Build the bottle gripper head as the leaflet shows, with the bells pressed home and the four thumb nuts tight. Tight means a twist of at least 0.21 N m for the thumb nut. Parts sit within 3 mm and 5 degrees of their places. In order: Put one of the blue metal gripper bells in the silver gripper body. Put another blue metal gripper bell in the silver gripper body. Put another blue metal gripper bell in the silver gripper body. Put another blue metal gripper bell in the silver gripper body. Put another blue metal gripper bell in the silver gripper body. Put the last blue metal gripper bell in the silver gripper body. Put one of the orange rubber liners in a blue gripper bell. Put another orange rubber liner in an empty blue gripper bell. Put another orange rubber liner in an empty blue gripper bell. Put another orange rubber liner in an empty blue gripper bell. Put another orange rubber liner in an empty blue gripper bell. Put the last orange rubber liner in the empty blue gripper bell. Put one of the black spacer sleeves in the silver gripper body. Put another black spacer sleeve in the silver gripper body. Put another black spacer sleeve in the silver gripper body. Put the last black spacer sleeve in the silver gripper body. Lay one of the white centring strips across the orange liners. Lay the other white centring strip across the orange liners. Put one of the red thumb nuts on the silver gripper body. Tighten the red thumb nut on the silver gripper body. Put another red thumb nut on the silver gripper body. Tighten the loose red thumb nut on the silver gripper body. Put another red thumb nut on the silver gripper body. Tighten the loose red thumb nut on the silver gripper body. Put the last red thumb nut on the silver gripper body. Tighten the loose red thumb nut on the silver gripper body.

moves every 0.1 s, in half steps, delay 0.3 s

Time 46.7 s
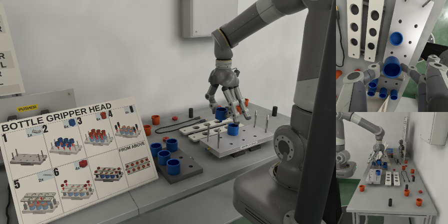C521 R552587482500600500562500421038t500468675i530602674m500530678r470595676e589481399

R500528500
R501520498
R501512498
hold
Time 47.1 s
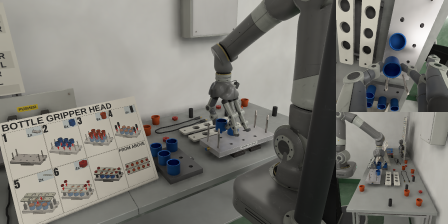C521 R552598483500600500562500421038t500468675i530602674m500530678r470595676e587481404

hold
hold
R500502500
R500506500498500499500
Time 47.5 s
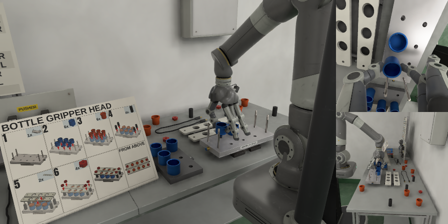C521 R552600482500600500562500421038t500468675i530602674m500530678r470595676e587481404

R500508500497500498500
R499510502
R500510500
R501510498
R501510498
